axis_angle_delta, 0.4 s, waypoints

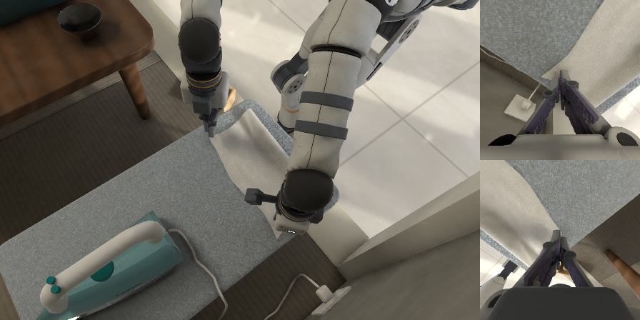R 520 76 252, 1 6 -100, 72 -70 -4, 0. L 518 337 221, -6 -5 -100, -76 -64 8, 1. Camera 725 422 879, -30 -34 -89, -80 60 4

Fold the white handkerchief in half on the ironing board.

right position: 0.0 0.0 0.0; rotation: -0.23 -0.74 -0.64 0.1
left position: 1.1 0.9 0.0; rotation: -0.67 0.74 -0.01 6.8; gripper: 0.3
